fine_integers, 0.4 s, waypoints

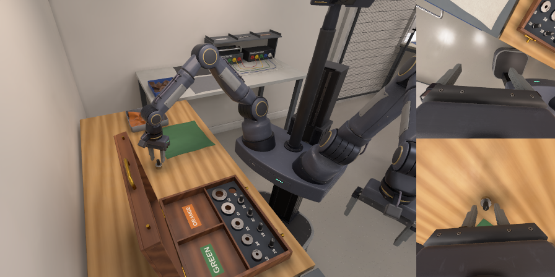R 502 -368 56, 0 0 -100, 50 -87 0, 39. L 346 396 224, 0 0 -100, 0 -100 0, 110. Base. Camera 917 352 772, -57 -56 -60, -71 70 2
50191,-36753,5635,30343,8125,-25,3890,34570,39612,22408,31407,0,-28,11000,0,0,0

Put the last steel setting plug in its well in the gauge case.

50589,-36780,3517,30343,8121,-39,2890,34576,39590,22411,31413,0,-21,11000,8,5,0
